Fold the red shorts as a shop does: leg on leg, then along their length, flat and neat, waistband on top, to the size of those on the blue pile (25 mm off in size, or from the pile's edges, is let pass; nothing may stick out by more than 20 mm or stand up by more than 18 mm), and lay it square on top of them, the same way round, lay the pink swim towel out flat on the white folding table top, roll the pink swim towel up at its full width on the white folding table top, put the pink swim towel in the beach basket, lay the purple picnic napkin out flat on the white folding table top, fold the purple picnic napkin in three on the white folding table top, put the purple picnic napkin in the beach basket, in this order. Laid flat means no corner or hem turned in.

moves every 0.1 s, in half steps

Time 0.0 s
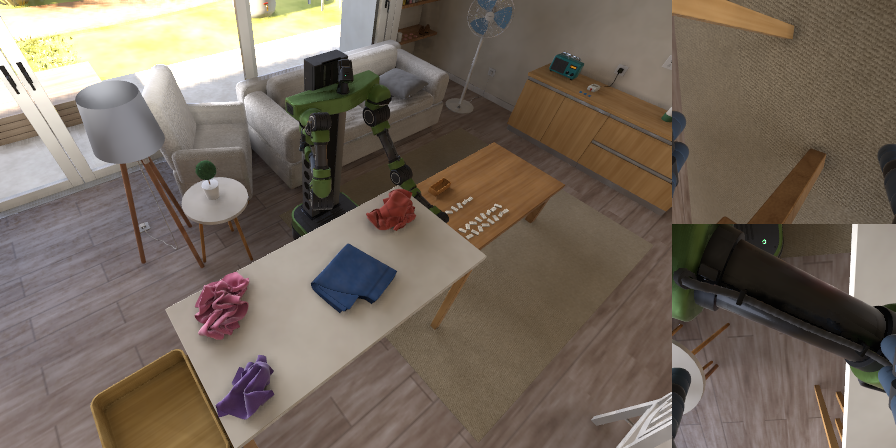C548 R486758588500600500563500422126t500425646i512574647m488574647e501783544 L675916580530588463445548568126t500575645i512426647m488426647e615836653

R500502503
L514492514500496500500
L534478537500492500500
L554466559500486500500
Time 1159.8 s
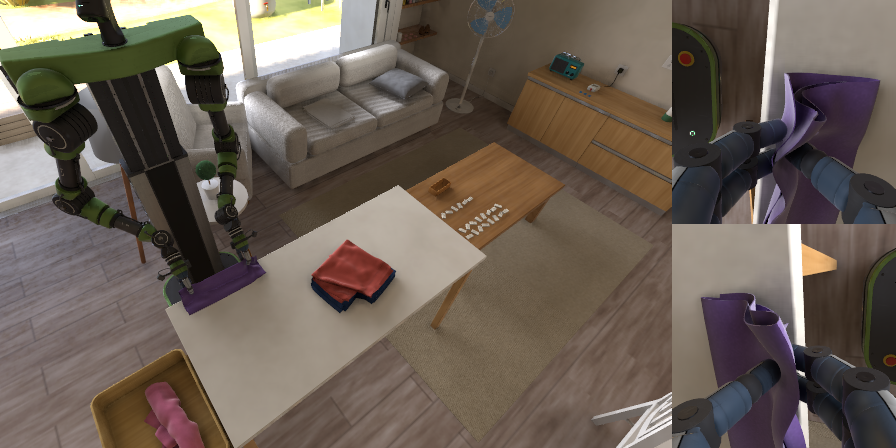C548 R368827447521595475441532574000t500489647i512505648m488505648e270743491 L420827485514597482561477424000t500507646i512493648m488493648e392745588

R505482496504500505500t500519491 L503480498
R505482496504500505500 L503480498504500502500
R505482493505500503500 L503480498
R505480493505500503500 L503480495
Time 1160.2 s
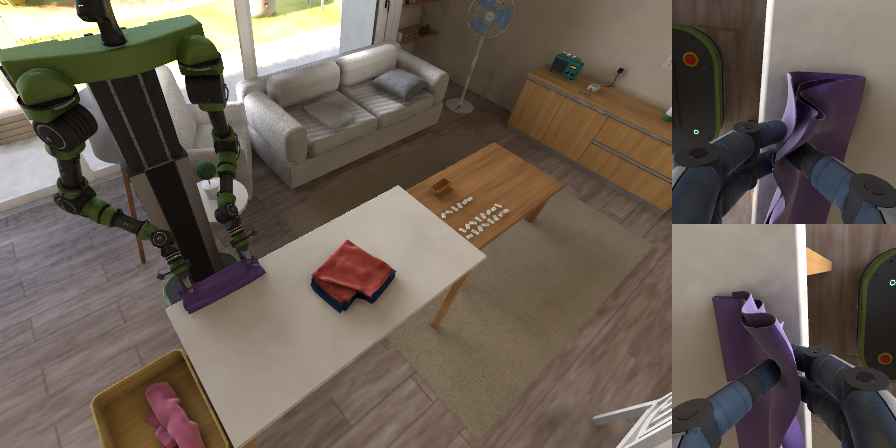C548 R368825447518596478440529575000t500490647i512505648m488505648e271743492 L421824485513598484561479424000t500507646i512493648m488493648e391745587

R505480491507500505500t500519491 L505480493501500502500
R507480492507500505500 L505480493502500503500
R505482491507500505500 L505480493
R507482492507500505500 L505480493504500502500
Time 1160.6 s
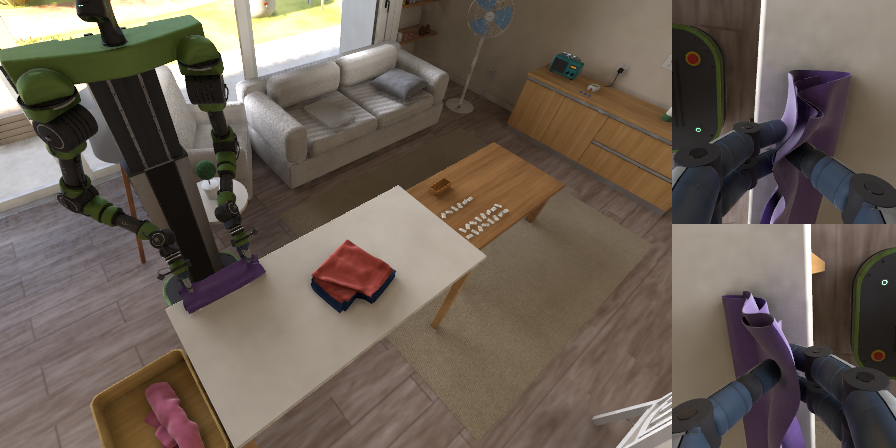C548 R369821445516597481439525575000t500490646i512505648m488505648e273743494 L422821484512598485562481424000t500507646i512493648m488493648e390745587

R507480492507500505500 L505482493
R507482492507500505500 L507482492
R505486493 L505486493501500502500
hold
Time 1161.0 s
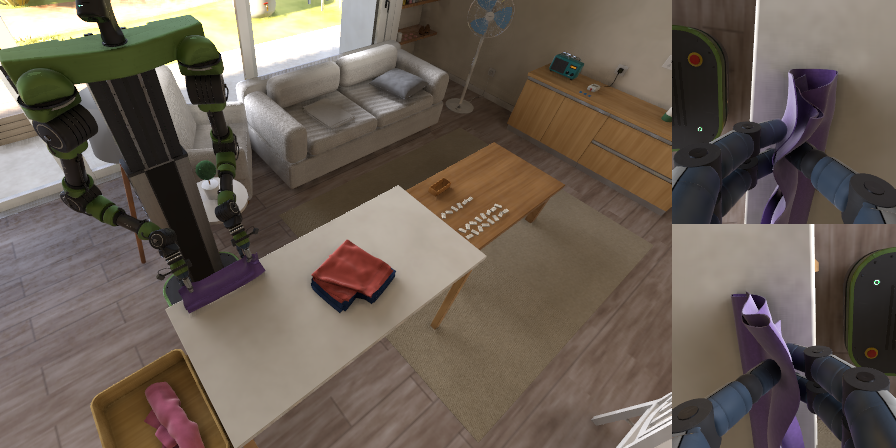C548 R370819444513598484439521576000t500490646i512505648m488505648e275744495 L423818482511598486562482423000t500507646i512493648m488493648e390745586

R500496500
hold
hold
hold
R503488495502500503500 L503488498501500502500
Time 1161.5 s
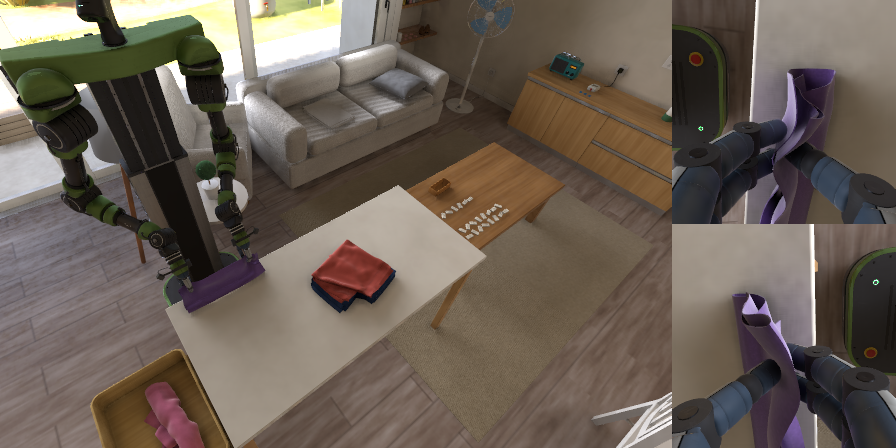C548 R370819444513598484439521576000t500490646i512505648m488505648e275744495 L423818482511598486562483423000t500507646i512493648m488493648e390745586

R505476491507500505500 L505478493505500503500
R510466487508500507500 L508468491507500505500
R509464485509500508500 L510464490508500507500
R510462484509500508500 L508464491508500507500
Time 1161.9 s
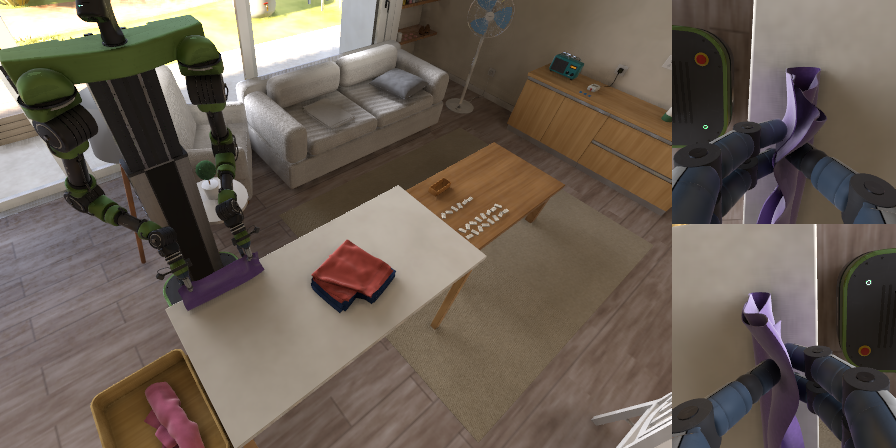C548 R372814443510599488438516577000t500490646i512505648m488505648e277745496 L424814481508599489562486423000t500507646i512493648m488493648e389746584

R510462484509500508500 L510462490508500507500
R507460487509500508500 L507462492508500507500
R505460491508500507500 L508460494508500507500
R505460491508500507500 L506460495507500505500
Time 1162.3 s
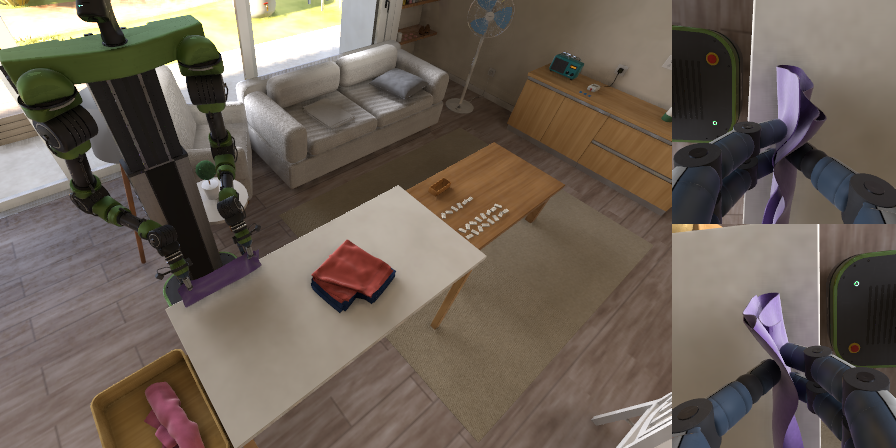C548 R373808440506600493438509578000t500490646i512505648m488506648e282746496 L425808480505600493563492422000t500507646i512493648m488492648e388747580

R505460493508500507500 L505460493507500505500
R505460493508500507500 L503460495508500504500
R505460493508500507500 L503460495508500504500
R507460492507500505500 L505460496507500505500
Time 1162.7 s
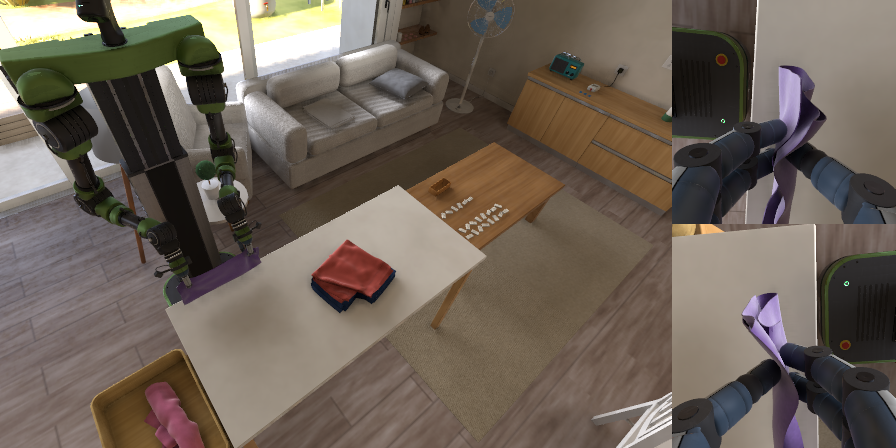C548 R374802439503600497437504578000t500490646i512505648m488506648e285748496 L426802479502600497563496422000t500507646i512493648m488492648e389748577

R504462492507500505500 L505462496507500505500
R503472495505500503500 L503474498
R500484497
hold
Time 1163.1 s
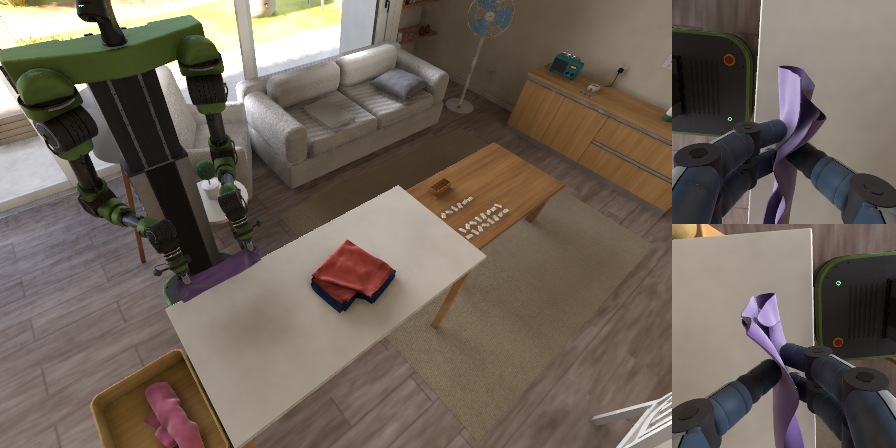C548 R374797438501600500437500578000t500490646i512505648m488506648e288748495 L426797479500600500563500422000t500507646i512493648m488492648e389749574

hold
hold
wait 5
B500496501
B500489502
